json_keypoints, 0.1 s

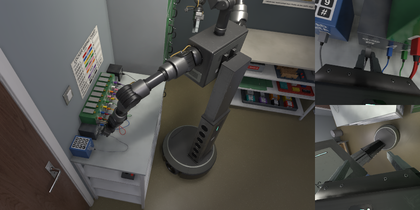R 317 -140 480, -34 44 -83, 59 -59 -55, 110. L 295 740 59, 43 33 -84, 60 -80 0, 16. Base. Camera -506 1051 1348, 44 -46 -77, -68 -73 5
{"right": {"points": [358.1, -192.5, 579.7, 278.7, -101.9, 515.7, 355.2, -178.7, 444.0]}, "left": {"points": [242.6, 700.2, 159.8, 305.6, 725.7, 59.2, 283.9, 754.2, 59.3]}, "base": [0.0, 0.0, 0.000]}

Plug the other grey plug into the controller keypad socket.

{"right": {"points": [358.1, -192.5, 579.6, 278.7, -101.8, 515.6, 355.2, -178.6, 443.9]}, "left": {"points": [248.3, 703.5, 159.6, 306.5, 735.3, 59.0, 294.4, 751.2, 59.1]}}
